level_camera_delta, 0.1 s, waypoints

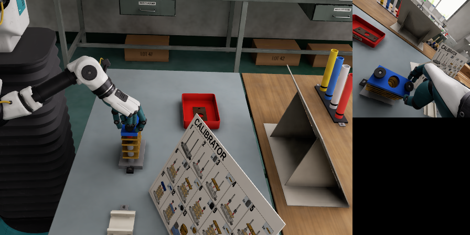R -129 719 948, 0 100 0, 99 0 -15, 42, tips 14 18 124, 24 75 125, 6 75 125, -10 40 66, -21 39 59. Base. Camera 1683, 2 58 81, 100 -3 0

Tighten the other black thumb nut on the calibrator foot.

R499500500500500500495t501504500i499496500m500496500r500500500l499500500 B500500500
